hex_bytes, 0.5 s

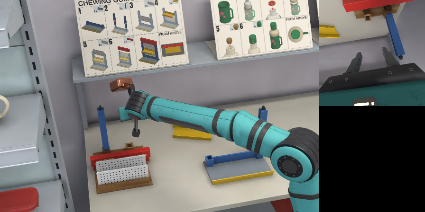R -152 934 1359, -23 68 70, -95 1 -32, 60. Camera 1168, -2 55 84, 100 4 0

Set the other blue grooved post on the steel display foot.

688C279418EE69D8AC750
